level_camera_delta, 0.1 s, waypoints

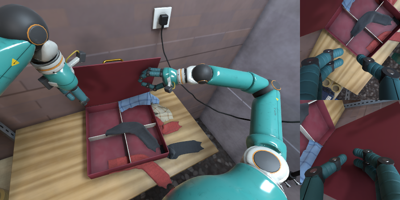R 6 417 464, -91 38 17, -38 -92 7, 12, tips 0 -15 145, 12 14 146, -12 14 146. L -194 356 301, 5 98 20, 81 7 -58, 25, tips 0 22 145, 12 -21 147, -12 -21 147. Base. Camera 1447, 6 75 65, 100 -8 0

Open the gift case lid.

R494491520500500500501t500500500i500500500m500500500 L496517499501488498502t500500500i500500500m500501500 B500500500
